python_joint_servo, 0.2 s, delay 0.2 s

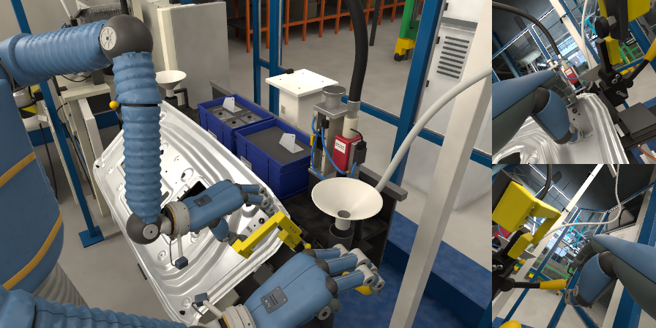R joints 95 17 38 70 -57 50 -4, 959 -31 199, 69 49 -53, 43 30 85, 70, tips 27 27 198, 37 123 200, 7 123 199, -22 124 194. L joints 109 -10 25 101 63 92 -15, 724 224 105, 45 45 -77, -52 -56 -64, 79, tips 25 -23 198, 41 -127 200, 11 -128 199, -19 -68 91. Torso joints 330. Camera 890 -552 811, -19 82 -54, 98 21 -3
right.servo_j([1.659, 0.298, 0.656, 1.226, -0.992, 0.870, -0.061])
right.gripper.move(0.070)
right.move_thumb(0.027, 0.027, 0.198)
right.move_index(0.037, 0.123, 0.200)
right.move_middle(0.007, 0.123, 0.199)
right.move_ring(-0.022, 0.124, 0.194)
left.servo_j([1.894, -0.169, 0.432, 1.763, 1.104, 1.602, -0.265])
left.gripper.move(0.079)
left.move_thumb(0.025, -0.023, 0.198)
left.move_index(0.041, -0.127, 0.200)
left.move_middle(0.011, -0.128, 0.199)
left.move_ring(-0.019, -0.068, 0.091)
torso.move(0.330)

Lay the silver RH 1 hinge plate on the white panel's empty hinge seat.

right.servo_j([1.659, 0.299, 0.656, 1.227, -0.991, 0.871, -0.063])
right.move_middle(0.007, 0.122, 0.199)
left.servo_j([1.887, -0.174, 0.431, 1.758, 1.106, 1.606, -0.262])
left.gripper.move(0.064)
left.move_thumb(0.027, -0.038, 0.196)
left.move_index(0.041, -0.121, 0.200)
left.move_middle(0.011, -0.123, 0.199)
